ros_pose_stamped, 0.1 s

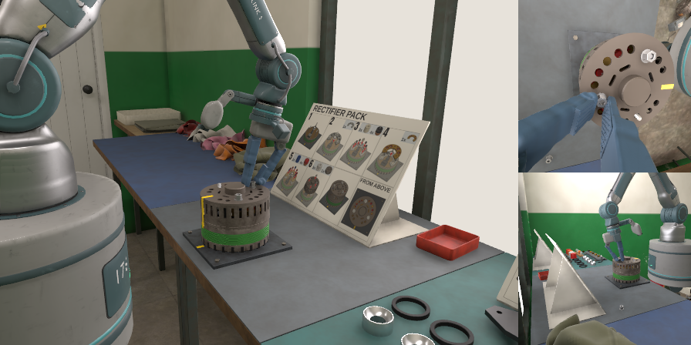R 400 244 132, -25 -4 -97, -96 -12 26, 12. Camera 328 -632 399, 10 96 -27, 99 -11 0
pose: {position: {x: 0.4003, y: 0.2443, z: 0.1322}, orientation: {x: 0.743, y: -0.656, z: -0.084, w: 0.099}}
gripper: {position: 0.0118}

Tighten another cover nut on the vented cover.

pose: {position: {x: 0.4014, y: 0.2447, z: 0.1329}, orientation: {x: 0.689, y: -0.713, z: -0.092, w: 0.092}}
gripper: {position: 0.0095}
